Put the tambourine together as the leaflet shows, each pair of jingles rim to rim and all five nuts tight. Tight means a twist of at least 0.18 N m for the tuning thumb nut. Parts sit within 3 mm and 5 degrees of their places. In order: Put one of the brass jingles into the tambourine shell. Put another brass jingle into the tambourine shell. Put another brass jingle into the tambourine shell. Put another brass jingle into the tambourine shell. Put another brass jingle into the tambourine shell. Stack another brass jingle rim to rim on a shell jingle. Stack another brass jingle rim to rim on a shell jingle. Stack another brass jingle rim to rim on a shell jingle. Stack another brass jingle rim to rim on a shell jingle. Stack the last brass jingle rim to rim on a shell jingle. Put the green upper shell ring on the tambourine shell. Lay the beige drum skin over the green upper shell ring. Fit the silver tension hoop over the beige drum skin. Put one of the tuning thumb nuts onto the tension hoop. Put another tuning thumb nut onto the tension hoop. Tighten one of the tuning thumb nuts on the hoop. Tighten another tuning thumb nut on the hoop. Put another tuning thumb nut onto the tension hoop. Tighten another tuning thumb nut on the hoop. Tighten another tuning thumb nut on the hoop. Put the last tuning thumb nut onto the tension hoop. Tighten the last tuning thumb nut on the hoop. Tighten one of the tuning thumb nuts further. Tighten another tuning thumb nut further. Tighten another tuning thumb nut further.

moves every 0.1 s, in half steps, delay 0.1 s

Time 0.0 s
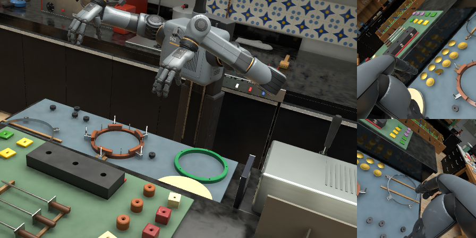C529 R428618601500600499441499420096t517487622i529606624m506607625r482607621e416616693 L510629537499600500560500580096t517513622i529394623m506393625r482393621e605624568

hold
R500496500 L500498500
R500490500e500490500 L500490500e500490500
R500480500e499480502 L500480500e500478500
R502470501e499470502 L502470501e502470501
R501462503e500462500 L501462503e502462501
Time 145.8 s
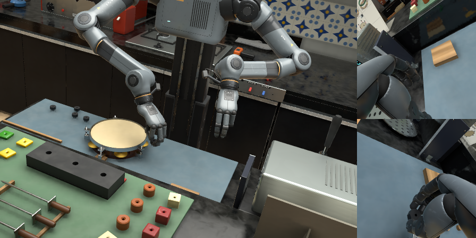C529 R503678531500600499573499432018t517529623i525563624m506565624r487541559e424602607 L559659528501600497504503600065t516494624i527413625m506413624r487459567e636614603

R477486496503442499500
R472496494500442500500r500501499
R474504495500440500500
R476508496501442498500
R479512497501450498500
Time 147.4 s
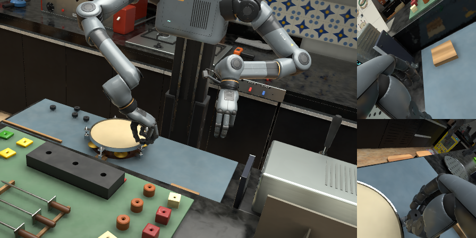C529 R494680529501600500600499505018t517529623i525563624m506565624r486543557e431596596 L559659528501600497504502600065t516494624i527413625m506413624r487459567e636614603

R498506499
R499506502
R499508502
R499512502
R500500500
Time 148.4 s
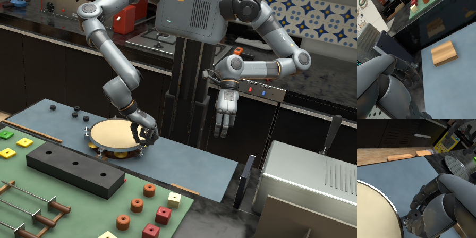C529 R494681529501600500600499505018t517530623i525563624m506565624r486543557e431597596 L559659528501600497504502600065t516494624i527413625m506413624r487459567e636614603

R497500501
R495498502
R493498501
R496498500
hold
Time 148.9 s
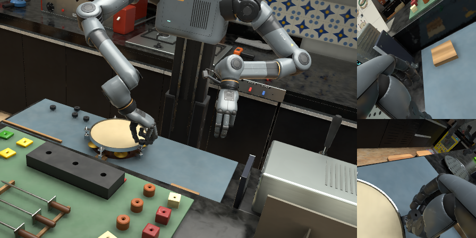C529 R492680529501600500600499505018t517529623i525563624m506565624r486543557e431597596 L559659528501600497504502600065t516494624i527413625m506413624r487459567e636614603

R500502500
R500506500
R502508501
R500510500
R500510500
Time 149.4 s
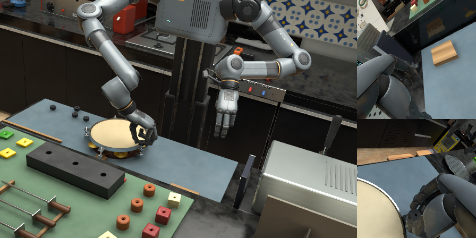C529 R492682529501600500600499504018t517530623i525563624m506565624r486543557e431597596 L559659528501600497504502600065t516494624i527413625m506413624r487459567e636614603

R500506500
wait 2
R500500500
hold
Rt500505499i500497499m500497499
Rt500501500i500499500m500499500
Rt500499500i500501500m500501500
Rt500499500i500502500m500502500
Rt500498500i500502500m500502500
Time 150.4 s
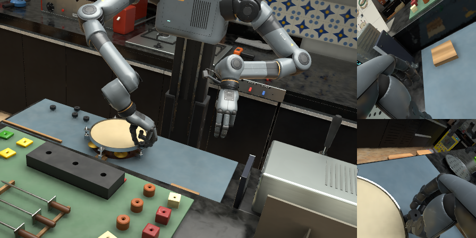C529 R493683529501600500600499504021t517528623i525564625m506566624r486543557e432598596 L559659528501600497504503600065t516494624i527413625m506413624r487459567e636614603

Rt500498500i500503500m500503500
Rt500495500i501507500m500505500r500499502
Rt500495500m500505500r500499505
Rr500499505
Rr500499506
Rr500499505
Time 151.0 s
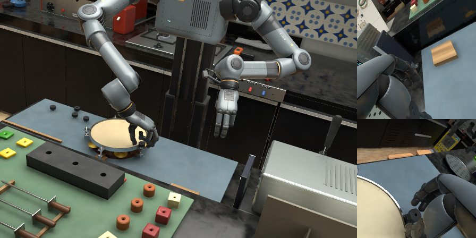C529 R493683529501600500600499504033t517522623i526572625m506572624r487541562e432598596 L559659528501600497504502600065t516494624i527413625m506413624r487459567e636614603

hold
Rt500499500
R499498502r500500501
R497492503
R487478509
R472468523500508500500
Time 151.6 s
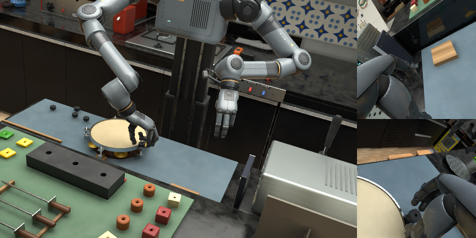C529 R492682530501600500600499505035t517521623i526573625m506572624r487540566e430597597 L559659528501600497504502600065t516494624i527413625m506413624r487459567e636614603

R450476543502530501500
R434490560502548501500e417462577
R423496569500556500500e420458591
R420498571500558500500e430456598
R422500572500558500500
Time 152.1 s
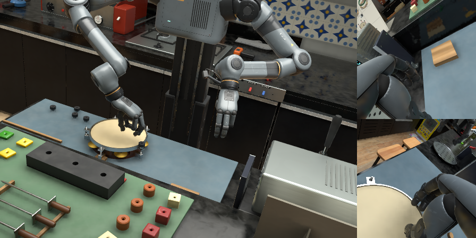C529 R478677542500600500596500473035t517521623i526573625m506572624r487540567e413589613 L559659528501600498504502600065t516494624i527413625m506413624r487459567e636614603

R424500571501558498500
R425500569501558498500
R423500569500558500500
R422500570502558501500
R421504570502558501500
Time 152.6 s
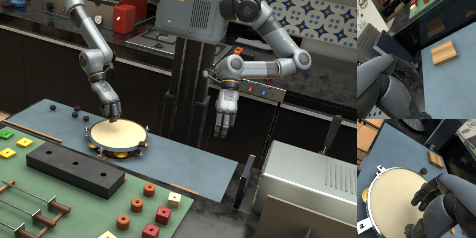C529 R456677561500600500568500426035t517521623i526573625m506572624r487540567e402581644 L559659528501600498504502600065t516494624i527413625m506413624r487459567e636614603

R420508565499558502500
R425516560499556502500
R438536551501554503500
R450554539501548503500
R464554526499536502500
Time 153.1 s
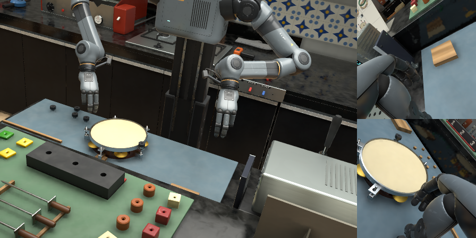C529 R436682580500600500517500401035t517521623i526573625m506572624r487540567e406586674 L559659528501600497504502600065t516494624i527413625m506413624r487459567e636614603

R476542515499522502500
R488522508499512502500
R495508502
R498502499502500501500
hold
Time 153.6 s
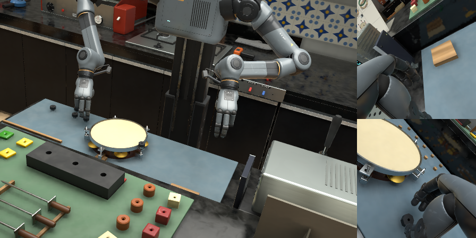C529 R431689583500600500502500400035t517521623i526573625m506572624r487540567e409592679 L559659528501600497504502600065t516494624i527413625m506413624r487459567e636614603

R498500499500500500500
hold
R499502502
R501510503
R504520502e503514497
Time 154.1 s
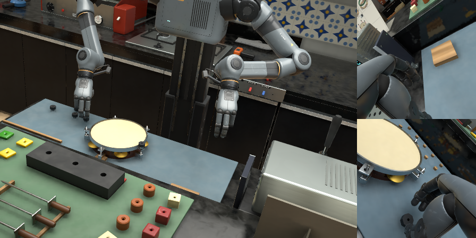C529 R431689583500600500503500400035t517521623i526573625m506572624r487540567e409593678 L559659528501600497504503600065t516494624i527413625m506413624r487459567e636614603

R502522501
R500520500t500502500i500497500m500497500
R500512500t500508500i499491500m500492500
R500504500t500501500i500499500m500499500
R500502500t501505499i500498499m500498499r500500499
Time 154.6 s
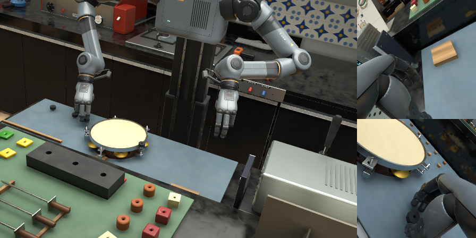C529 R431694583500600500503500400029t517524623i526569625m506569624r487540567e410596678 L559659528501600497504502600065t516494624i527413625m506413624r487459567e636614603

R500502500t500500501i500497500m500497500r500499500
R500502500t500502500
R500502500t500502501m500496501r500500501
R500502500t500504500i500496500m500496500
R500498500t500501500i500499500m500499500
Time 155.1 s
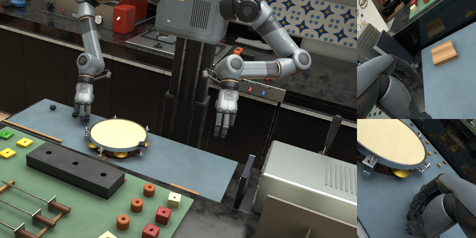C529 R431695583500600500503500400021t517527623i525565625m506565625r487540567e410596678 L559659528501600497504502600065t516494624i527413625m506413624r487459567e636614603

R500482500t500504499i500498499m500499499r500500499
R500462500t501508497i500496498m500497498r500500497
R499440502t501510497i500495498m500496498
R507428499500502500500r500500497
R533434491500504500500i500495499m500495499r500500497
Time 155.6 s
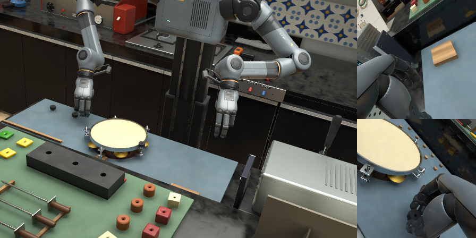C529 R431687583500600500503500400018t517528623i525564624m506564624r487540565e408589678 L558659528501600497504502600065t516494624i527413625m506413624r487459567e636614603

R561450481500506500500r500500497
R581472475500506500500r500500497
R594490472500506500500e514574478
R598498472500506500500m500496498r500500497e522588470
R598498472500506500500
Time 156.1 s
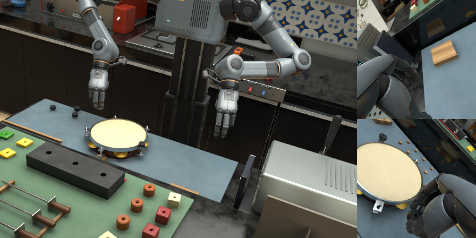C529 R448676578500600500497500400018t517529623i525563624m506563625r487540560e408594676 L559659528501600497504503600065t516494624i527413625m506413624r487459567e636614603

R598500472500506500500
R598500472500506500500r500501499
R598500472500506500500e552582449
R596500473500504500500e553572445
R588502474500504500500r500501499e556564448
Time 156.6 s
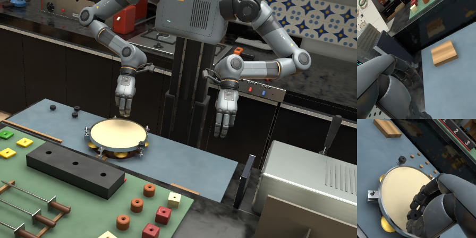C529 R476676570500600500491500400018t517529623i525563624m506563624r487541558e420619664 L559659528501600497504503600065t516494624i527413625m506413624r487459567e636614603

R575506479500504500500e555552457
R555512485500504500500e543534469
R537514490
R518510495
hold
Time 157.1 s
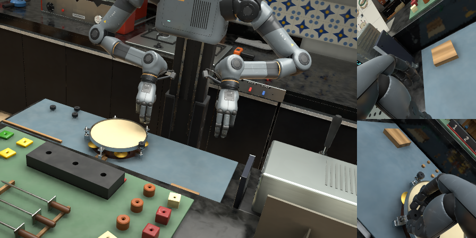C529 R494678565499600500487500401018t517529623i525563624m506563624r487542557e433631654 L559659528501600497504503600065t516494624i527413625m506413624r487459567e636614603

hold
hold
hold
R501502503
R503504503
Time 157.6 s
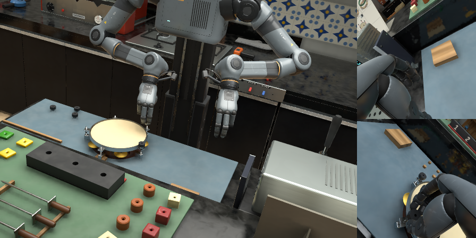C529 R494679565500600500487500401018t517529623i525563624m506563624r487542557e434632654 L559659528501600497504502600065t516494624i527413625m506413624r487459567e636614603

R501508503
R500510500
R500510500
R502508501
R502508501
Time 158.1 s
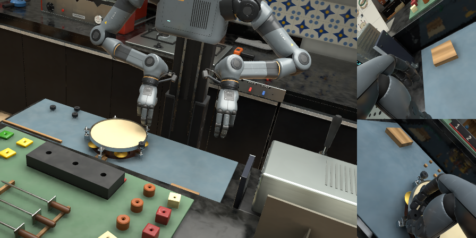C529 R495681565500600500487500401018t517529623i525563624m506563624r487542557e434632654 L559659528501600497504502600065t516494624i527413625m506413624r487459567e636614603

R500508500
R499508502
R499508502
R500506500
R500504500
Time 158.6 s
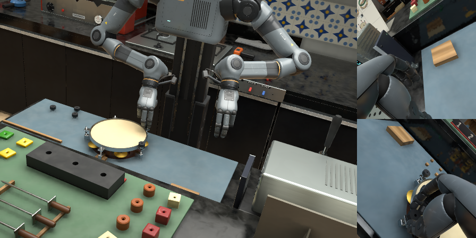C529 R495683565500600500487500401018t517529623i525563624m506563624r487542557e434632654 L559659528501600497504502600065t516494624i527413625m506413624r487459567e636614603

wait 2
Rt500506499i500497499m500497499r500501500
Rt500502500i500499500m500499500r500501500
Rt500499500i500501500m500501500r500499500
Rt500499500i500501500m500502500r500499500
Rt500498500i500502500m500502500
Rt500498500i500503500m500503500
Rt500494500i501508500m500507500r500500502
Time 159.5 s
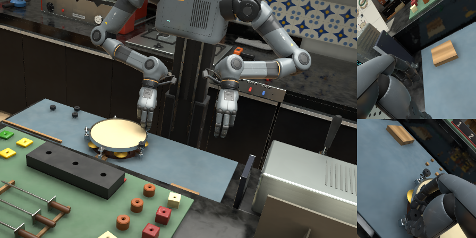C529 R495684565500600500487500401022t517526623i525565624m506566624r487542557e434632654 L559659528501600497504503600065t516494624i527413625m506413624r487459567e636614603

Rt500496500r500499505
Rt500497500r500498506
Rr500499506
Rr500500505
hold
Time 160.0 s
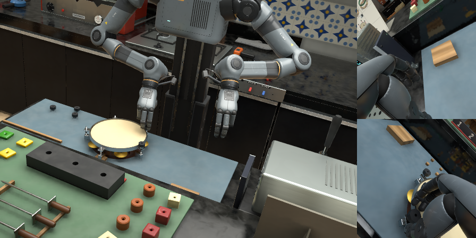C529 R495684565500600500487500401034t517522623i526573624m506572624r487540564e434632654 L559659528501600497504502600065t516494624i527413625m506413624r487459567e636614603

Rr500500502
R500498500
R497492501
R488478503
R472468509500502500500
R443472518500510500500e466474531
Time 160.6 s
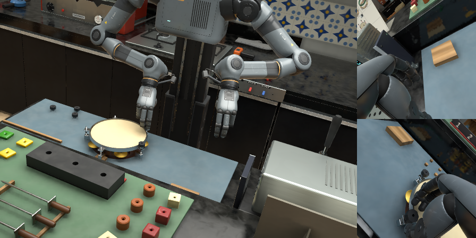C529 R494681566500600500487500401034t517522623i526573624m506572624r487540567e433631655 L559659528501600497504502600065t516494624i527413625m506413624r487459567e636614603

R417484524500518500500e460464546
R404494527500522500500e462458555
R401500530500524500500e466454557
R401502530500524500500e466452555
R399500529500524500500e470448552
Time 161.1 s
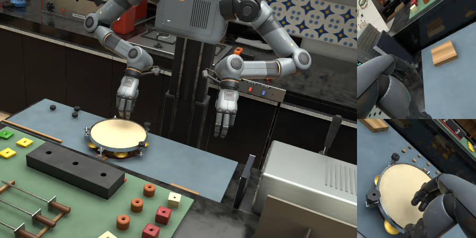C529 R469677573500600500469500405034t517522623i526573624m506572624r487540567e422619670 L558659528501600497504503600065t516494624i527413625m506413624r487459567e636614603

R399500529502524501500e474446548
R401502530502524501500e477444542
R398502531499524502500e480444539
R398502531499524502500e484446536
R401506530500524500500e489452530
